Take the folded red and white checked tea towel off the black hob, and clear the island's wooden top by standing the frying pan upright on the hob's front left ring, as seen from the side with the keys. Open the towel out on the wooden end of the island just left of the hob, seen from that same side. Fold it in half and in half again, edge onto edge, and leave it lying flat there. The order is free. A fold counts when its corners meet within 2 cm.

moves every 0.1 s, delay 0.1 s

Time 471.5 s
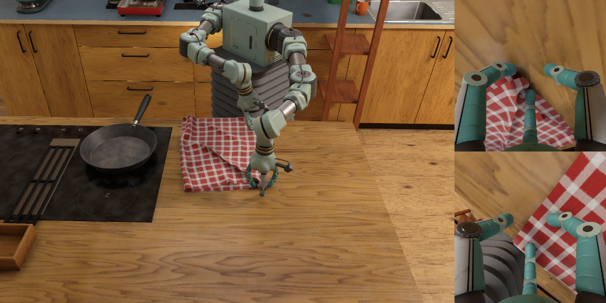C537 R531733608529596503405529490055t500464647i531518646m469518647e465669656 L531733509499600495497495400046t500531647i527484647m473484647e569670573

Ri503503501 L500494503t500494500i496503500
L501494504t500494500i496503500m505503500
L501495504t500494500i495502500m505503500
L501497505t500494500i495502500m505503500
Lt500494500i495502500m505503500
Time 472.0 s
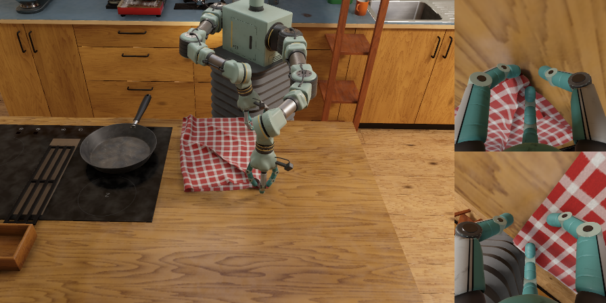C537 R531733608529596503405529490055t500464647i531518646m469518646e465669656 L531732510499600495497495400030t500521647i521488647m480488647e569669573

L500499504t500494500i496503500m505503500
L500499504t500494500i496503500m505503500
L500499505t500494500i495503500m505503500
Lt500494500i495503500m505503500
L500498504t500494500i495503500m505503500
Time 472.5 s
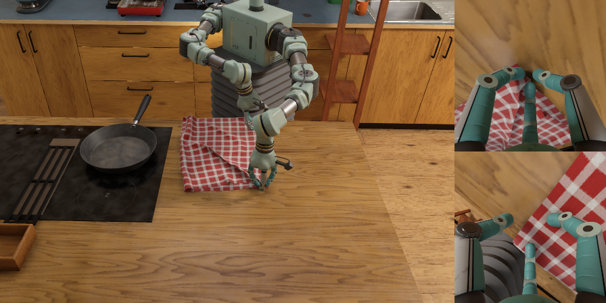C537 R531733608529596503405529491055t500464647i531518646m469518646e465669656 L531732510499600495497495400014t500512647i514492647m487492647e571669573

L500498504t500494500i495503500m505503500
L500498504t500494500i495503500m505503500
L500498504t500494499i495503499m506503499
Lt500494499i494503499m506504499
Ri503503502 L501498503i493504499m507505499
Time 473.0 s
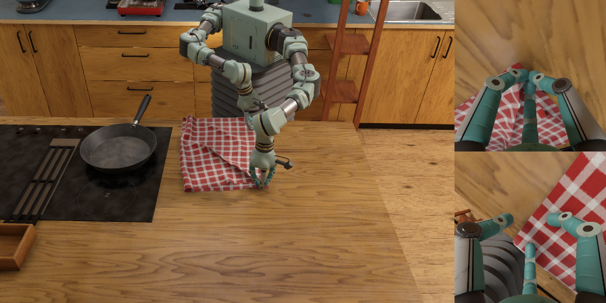C537 R531733608529596503405529491055t500464647i531518646m469518646e465669656 L531732511499600495497495400001t500505648i509495648m492495648e572669573

Lm508505498
Li491505498
Rm499502501 Lt500487493i484509490m516510489
Lt500476485i471516477m530518476
Lt500466474i460522460m541523459
Lt500464471i458523455m543524454
hold
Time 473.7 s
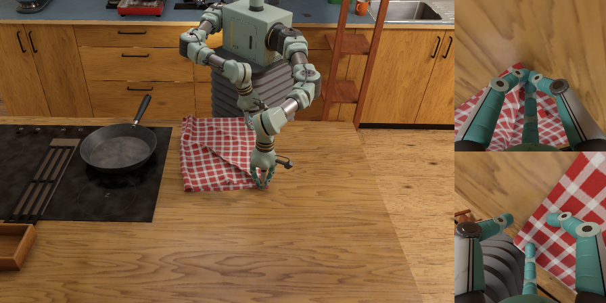C537 R531733608529596503405529491055t500464647i530518647m469518647e465669656 L531732512499600495497495400000t500503648i507497649m493497649e572669573

Ri504504501
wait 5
L502499503497494497500
L505499504494488495500
L507498504491484494500
L508498504491483494500
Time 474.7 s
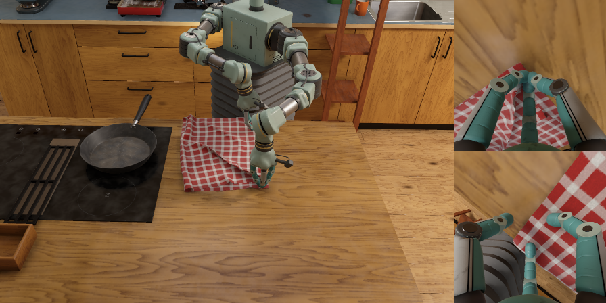C537 R531733608529596503405529491055t500464647i531518647m469518647e465669656 L532732512502600492503492400000t500502647i506495648m495495649e573669573

Rm499501500 L508498504491483493500
L507499504491482493500
L507499504491482493500
L508499504491483493500
L508498503491483493500
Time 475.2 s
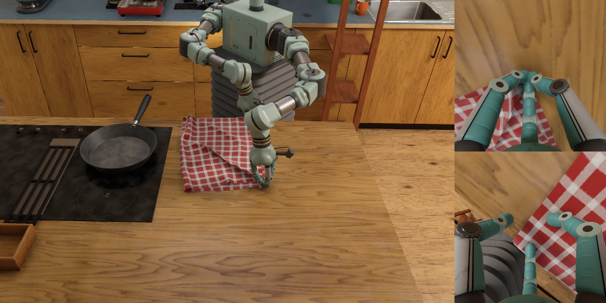C537 R531733608529596503405529490055t500464647i531518647m469518647e465669656 L536732512516597481527477406000t500502647i506495648m495495649e577668573

L507498503491484494500
L504498502494488496500
hold
Ri504504501 L501499502
hold
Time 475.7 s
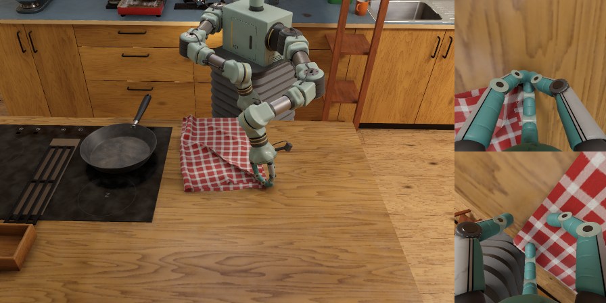C537 R531733608529596503405529490055t500464647i531518647m469518646e465669656 L539732513528593475543465417000t500502647i506495648m495495649e576668573

hold
hold
Rm498501501
L500498501
hold
hold
hold
L500499501
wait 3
L500498502
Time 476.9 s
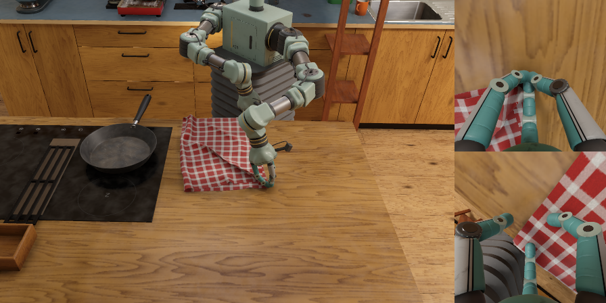C537 R531733608529596503405529490055t500464647i531518646m469518647e465669656 L539732513528593475543465417000t500502647i506495648m495495649e576668573

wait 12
L500493502i460525456m540526455
Ri504504502 L500488502500501500500t500474479i466521465m535522464
L500484502502505501500t500498494i488509487m512509486
L500485503505509502500t500519499i512495497m488495496
L500487503508514503500t500523500i518490499m481490498
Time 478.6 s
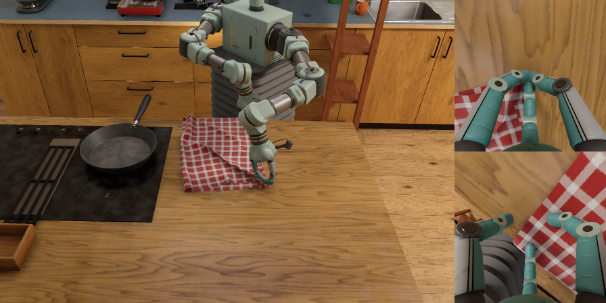C537 R531733608529596503405529490055t500464647i531518647m469518647e465669656 L539729513526593476540466415000t500505646i507496646m494496647e576667573

L499488504510516504500t500521501m483490501
L500489504510518505500t500511501
L499489505511519505500
L500489504511519505500
L499489504510518504500
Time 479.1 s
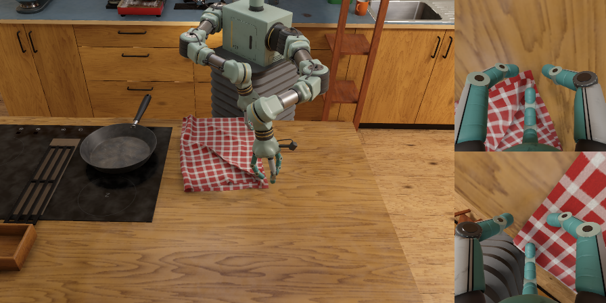C537 R531733608529596503405529490055t500464647i531518647m469518647e465669656 L538725514515598485519482403039t500528647i524486647m477486646e579664574

L499492503507513503500
hold
hold
hold
L485500505498501502500t500495500i496502500m503502500
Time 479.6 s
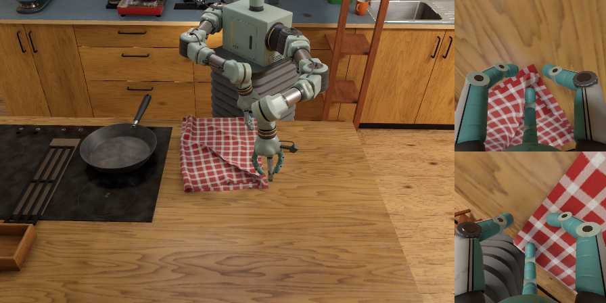C537 R531733608529596503405529490055t500464647i531518647m469518647e465669656 L537723515510599491505490401040t500528647i524486647m476486646e578663574

L468501508497503504500
L454502511496505505500t500495500i496503500m504502500
Ri505503501 L452503511496506505500t500496500i497502500m504502500
Rm499501500 L455504510496505505500t500492497i490506496m509505496
L461507510496504505500t500499500i498501500m502501500
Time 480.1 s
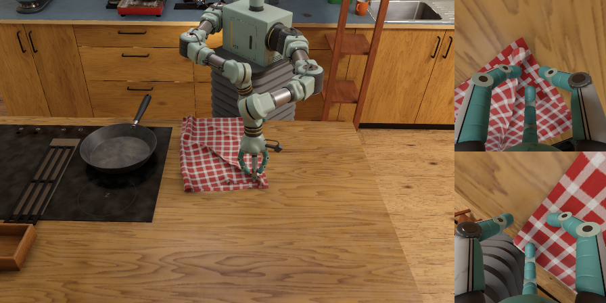C537 R531733608529596503405529490055t500464647i531517647m469518647e465669656 L523724518504599486500486401028t500521647i519489647m481489646e574664573

L474513509497503504500
Rm498502500 L486518508
L496520506
L500518504
Ri504504502 L501514503
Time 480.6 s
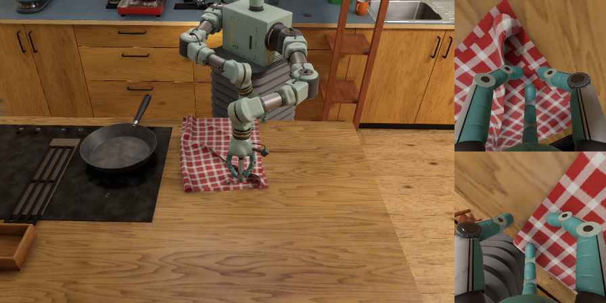C537 R531733608529596503405529491055t500464647i531518646m469518646e465669656 L513731520500599483497483402025t500521647i518490646m482490646e570668573

L500509502
L500505502
Rm499501501
Ri505504501
Li501499500
Lm499499501
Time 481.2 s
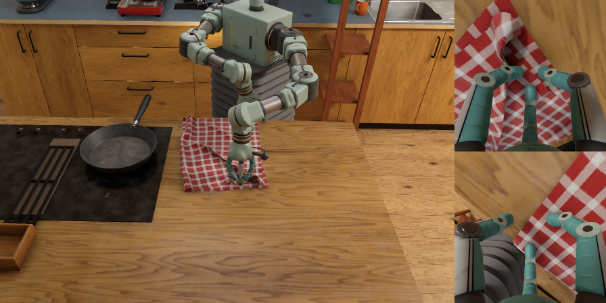C537 R531733608529596503405529490056t500464647i531518646m469518646e465669656 L513734521499599483497483402025t500521647i518490646m483490646e570671573

hold
Rm499501501 L501500497
L501500492i501499501m498499501
L501500488i501499501
Rm499501501 L501500486i501499501
Ri503504502 L501500486m498500501
L501501486
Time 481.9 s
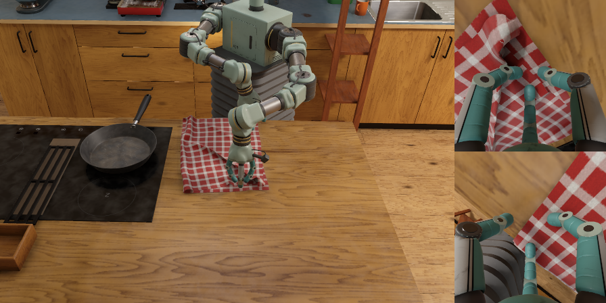C537 R531733608529596503405529490056t500464647i532518646m469518647e465669656 L514734517499599483497483401026t500521647i518489646m482489646e568671573

L501501486
Ri503504501 L501501486m498501501
L501500486i502501501
Rm499500500 L501500487
Ri502504501 L501500491i502502501
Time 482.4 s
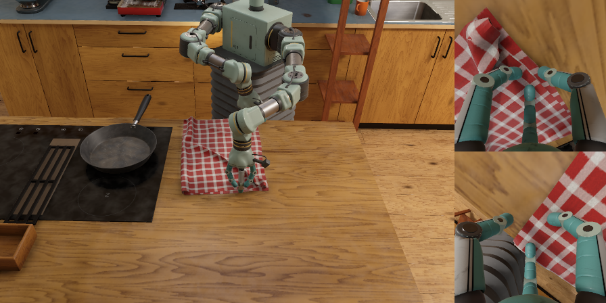C537 R531733608529596503405529490056t500464647i532518647m469518647e465669656 L514734511499599483497483401026t500521647i518488647m482489647e561671573

hold
L502501499m497502501
hold
Li502501500
hold
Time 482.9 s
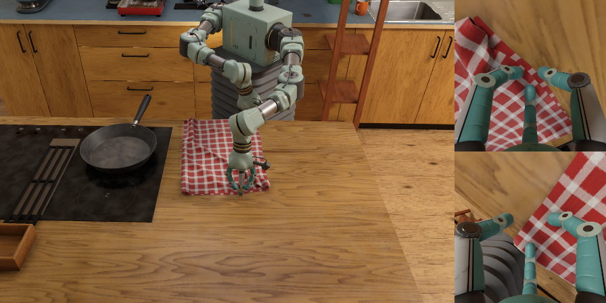C537 R531733608529596503405529490056t500464647i532518647m469518647e465669656 L514734508499599483497483401026t500521647i517490647m482489647e558671574

Ri502504501 Li503501500
hold
Ri501504501 Li502500501
Re501510500 L501494502t500507500i509495501m491497501e495503500
L501485502t500510500i512493500m487495500e497494500
Ri501503501 L505477503501502499500i512492500m486494500
L513475505502505498500i504496500m496497500
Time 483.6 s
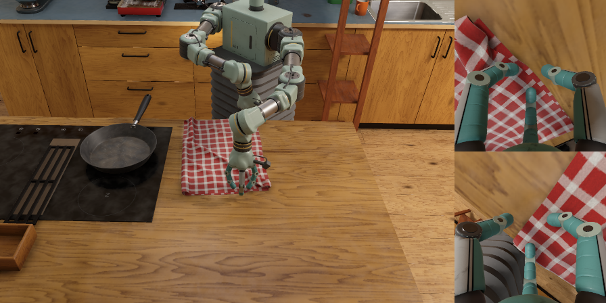C537 R531733608529596503405529490056t500464647i531518647m469518647e465671656 L514732508499599483497483401044t500529647i527486647m473486647e559671574

L523478509504509496500i499499500m502499500
Rm501501500 L532484511505512495500i497501500
L536487512507514494500
L538489513507515494500
L532491512507513494500
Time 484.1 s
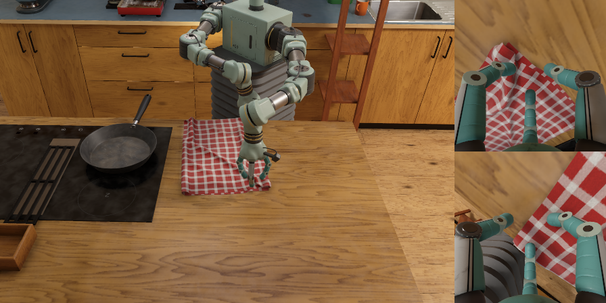C537 R531733608529596503405529491055t500464647i531518647m469518647e465671656 L525724511504599490481490402047t500531647i528484647m473484647e566665573

L520493508i499500500
hold
L501498502500501500500
hold
hold
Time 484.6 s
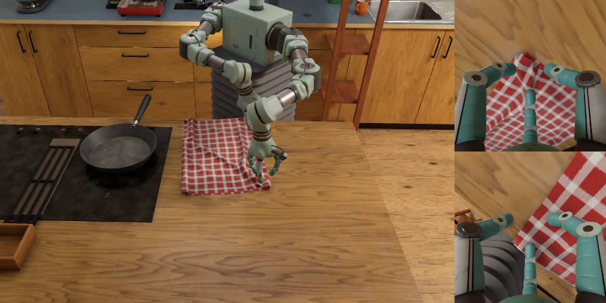C537 R531733608529596503405529490055t500464647i531518647m469518647e464671656 L532723513507600494472496404046t500531647i527484647m473484647e571663573

hold
L497501500499503502500t500495500i495503500m505503500
L494504498497506505500
Ri501503501 L491506496496509507500t500495500i495503500m505503500
L491507495496510508500t500495500i495503500m506503500
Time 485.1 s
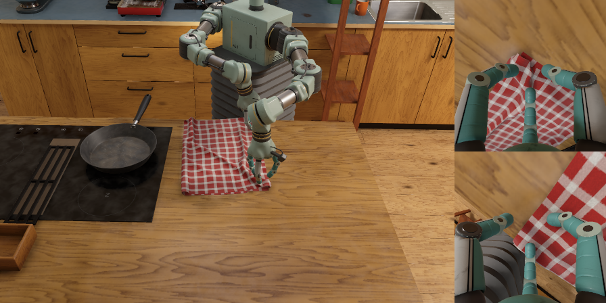C537 R531733608529596503405529490055t500464647i531518647m469518647e464671656 L530724513503600492468493406038t500527647i523487647m477487647e572664573

L490507495496510508500t500495500i496503500
Ri500503501 L491507496496509508500t500491497i489506495m511506495
L492508497497508506500t500498500i498501500m502501500
L494508498497506505500m499500500
L496511499498504503500
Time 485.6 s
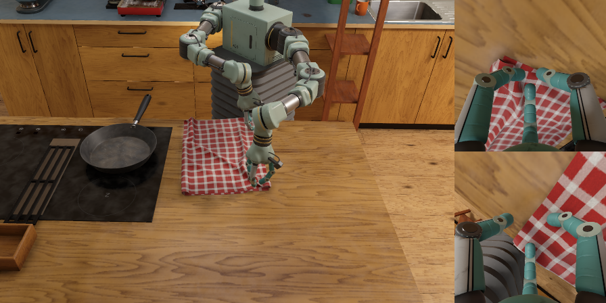C537 R531733608529596503405529491055t500464647i531518647m469518647e464671656 L526728510491599487456484411021t500519646i515491645m485491646e576667573

L498511501499502502500
Rm501501500 L500512502
L500510502
L500509501
L500507502
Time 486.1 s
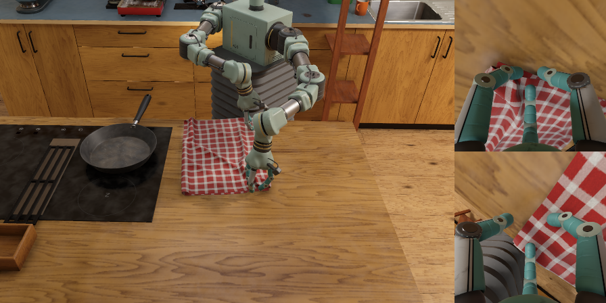C537 R531733608529596503405529490055t500464647i531518647m469518646e464671656 L525733509488598486454482413025t500521647i517490647m482490646e576671573

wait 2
Ri500503500 Lm500499501
Li501498501
Li502498501
L500501501500499500500t500504500i506496501m496496501
L499501500500495500500t500513500i514490501m487491501
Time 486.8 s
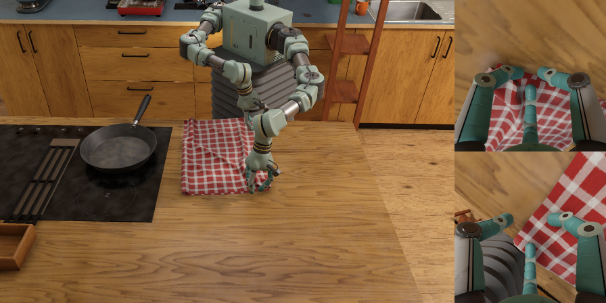C537 R531733608529596503405529490055t500464647i531518646m470518646e464671656 L525734509488598486454482413024t500521647i517491646m482491646e576671573

Rm500501501 L498501500500491499500t500520500i524484500m477485500
Ri499503501 L497501500500489499500i526484499m475484499
L497501500499489499500i524485499m477486499
Rm499501501 L498501499499490499500t500503500i520489500m484491499
L498501499499491499500
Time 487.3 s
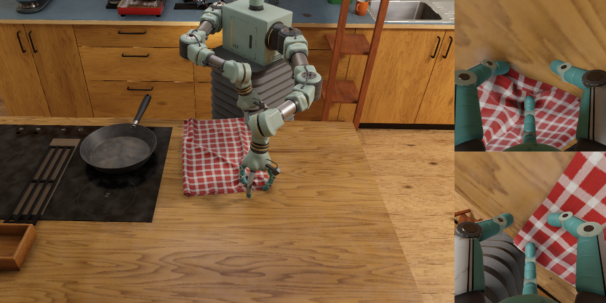C537 R531733608529596503405529490055t500464647i531518646m470518647e465671656 L524734509491598485465482408073t500541647i537477644m459475645e573671573

L498502499500492499500i512494501m495498500
Rm499501500 L498502499500493500500i508496502m499501501
L498502499500494500500i506497502m502503501
L498502499500494500500i503498503m504504502
L498502499499495500500i501499503m505505502
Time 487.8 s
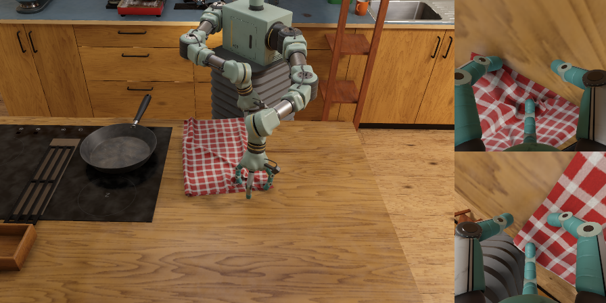C537 R531733608529596503405529490055t500464647i531518646m470518647e465671656 L522734508493598484475483405082t500542647i546474645m455473646e570671573

Ri499502501 L498502499499495500500i498500502m506505501
L498503499499495500500i495501502m506505501
Rm499501501 L497503498500495501500i493502502m506504500
L497503498500496501500i491503501
L496503499500497501500i489504501m504503500
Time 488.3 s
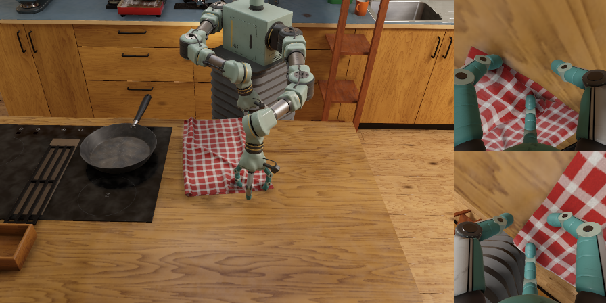C537 R531733608529596503405529490055t500464647i531518647m470518647e465671656 L522733507496598483482483403076t500542647i546475647m462479647e567671573

Rm498501500 Li488504500
Ri499502501 Li489503500
Li490502500m501501500
Li493501500
Lm499500500
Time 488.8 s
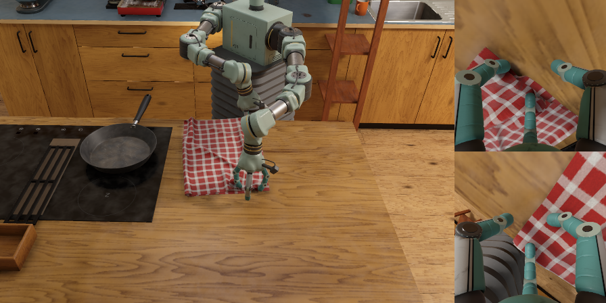C537 R531733608529596503405529490055t500464647i531518647m469518646e465671656 L521734506496599483484483403065t500542647i534480647m466480647e564671573

hold
Li499499500
L500498501i500499500m498500500
Rm499501501 L500489501i502498500
L501479502m498499500
L504472504i503499500
L508470507i503500500
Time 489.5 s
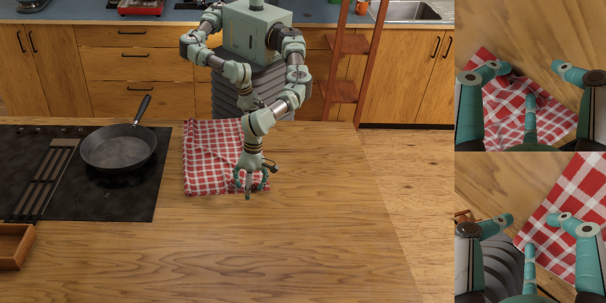C537 R531733608529596503405529491055t500464647i530517647m468517647e464671656 L520732506496599483484483403065t500542647i533479647m464480647e565670573

L511472510
Ri501503500m500502500 L511477510
L508485507
hold
hold
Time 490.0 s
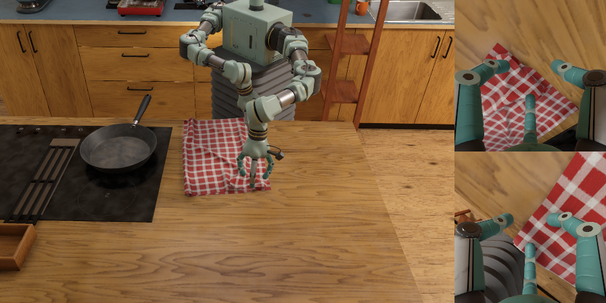C537 R531733608529596503405529490055t500464647i531518646m469518647e464671656 L524721508495598483484482403067t500542647i536479647m464479647e572664573

hold
hold
R500491502t500505500i496499501m504498501 Lt500493500i494503500m506503500
R500480502i496498501 L500498503t500488500i489506500m510506500
R496473499500503500500t500505500m504497500 L500498506t500487500i489506500m510506500
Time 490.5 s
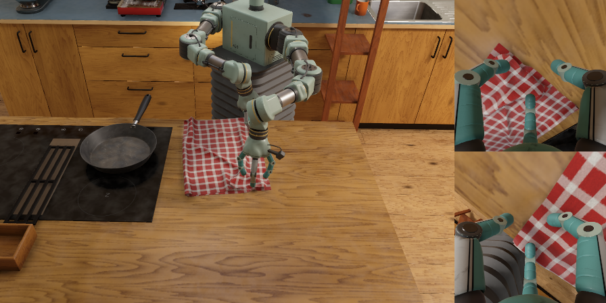C537 R531733608529596503405529491054t500465647i531518646m470518647e464671656 L524721508495598483484483403065t500540647i535480647m464480647e572664573

R491474497500506500500t500502500i498498500m502499500 L501498512500501500500t500488500i489506500m511506500
R483482491500511500500t500509497i489493496m512493496 L501499525501503499500t500494500i495503500m506503500
R476489487500515500500t500502500i497498500m503499500 L501501537502505499500t500495500i495503500m505502500
R469495482500519501500t500509498i489493496m511494496 L501502546503506498500t500496499i496503499m504502499
R467497481500521501500t500497501i503501501m497502501 L502502549504507498500t500489496i487508494m513507495
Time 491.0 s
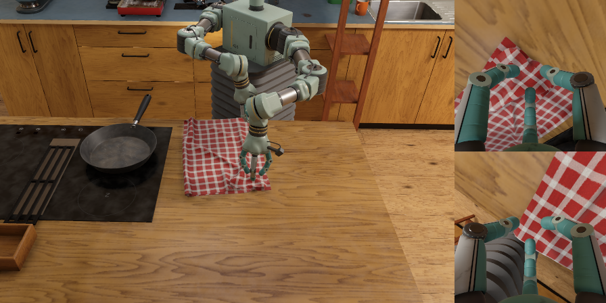C537 R526724605529596500404529501034t500475645i521513645m479512645e462665657 L524721515496599484481483403035t500524647i522487647m477487647e578664574

R465498480500522501500t500497501 L501501549504507498500t500500499i499500500m502501500
R465498480500522501500 L501502549504507499500t500503501i503498501
R465499480500522501500 L501502548504507499500
R466499480500522501500 L501502548504507498500
R466499480500522501500 L501501548504507498500
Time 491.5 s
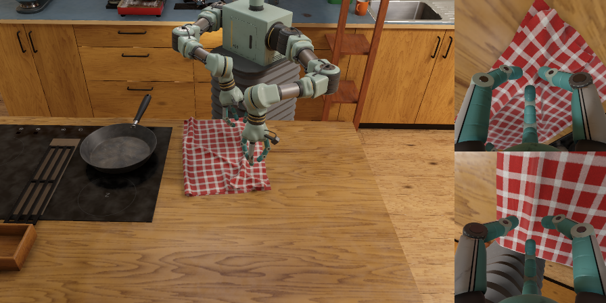C537 R511724595526596492409528532039t500472647i524513646m477514646e457665659 L525723535497599489471489405028t500522646i519489646m481489646e589665576

R466498480500522501500 L501501548504507498500m499500500
R465498480500522501500 L502501548504506499500
R466498480500522501500 L501502548504506498500
R466498480500522501500 L501503548504506498500
R467498480500522501500 L501504546504506498500
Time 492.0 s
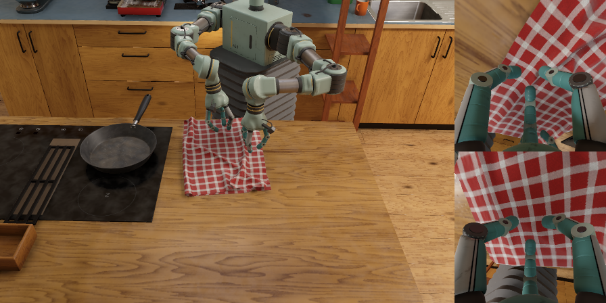C537 R496724586521597485424526560039t500472647i524514646m476514646e456664660 L525724556498600495461494408030t500523647i520488646m480489646e595665577

R468500481499521501500 L501507541504506499500
R471503483499519501500 L501510535
R478510488500515501500 L501514527502503500500
R485515492500510501500 L501517520
R493519497500506500500 L500517514
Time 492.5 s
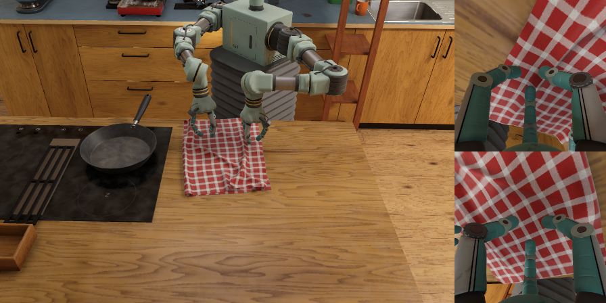C537 R483725577515597479445525580039t500472647i524514646m476514646e459665658 L526728572500600499455499411030t500523647i520488646m480489646e596667577

R497520500 L500516510
R499518502 L500512507
R500513503 L500510504
R500507503 L500505502
hold
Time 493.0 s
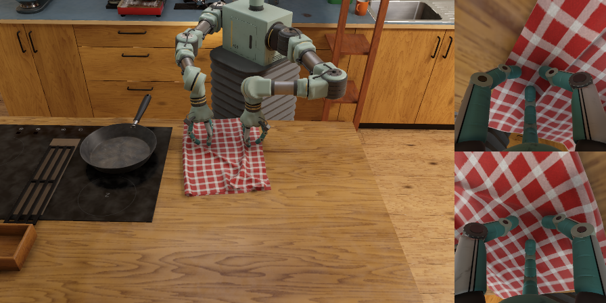C537 R480734575514597479450525583039t500472647i524514646m476514646e460671658 L526735576500600500454500411030t500523647i520489646m480489646e596670577

L500503502500500499500i500500501
Ri500502501m499501501
Lm499499501
R500500504m498501501 L500503503
R499501513e486505505 L500503511i499499501
